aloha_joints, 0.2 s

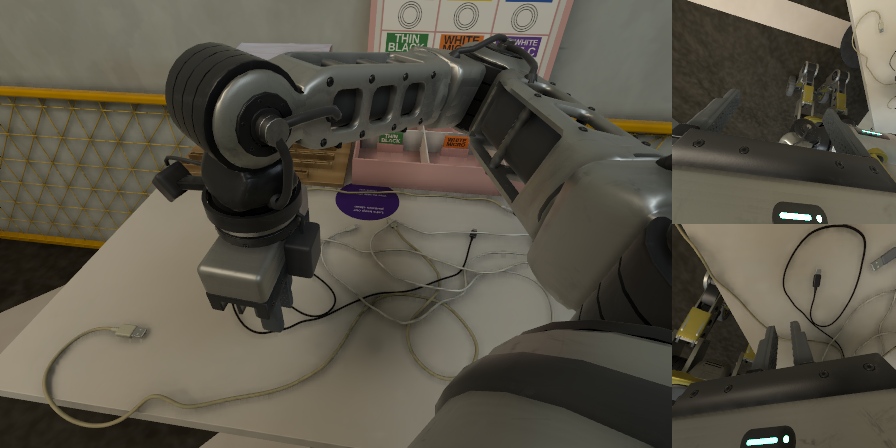R joints 88 43 -76 135 -82 100 55, 286 -127 79, 0 0 -100, 62 -79 0, 18. L joints 19 146 15 91 152 -115 14, 234 330 412, 0 0 -100, 0 -100 0, 110. Torso joints 234. Base. Head -40 42. Camera 104 -54 364, 57 -48 -67, -64 -77 0
[0.334, 2.554, 0.254, 1.593, 2.654, -2.014, 0.250, 1.00, 1.542, 0.755, -1.327, 2.364, -1.424, 1.739, 0.952, 0.17, 0.234, 0.000, 0.000, 0.000, -0.696, 0.733]

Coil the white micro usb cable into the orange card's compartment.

[0.334, 2.555, 0.254, 1.592, 2.654, -2.014, 0.250, 1.00, 1.562, 0.983, -1.318, 2.342, -1.401, 1.746, 0.823, 0.17, 0.234, 0.000, 0.000, 0.000, -0.695, 0.732]
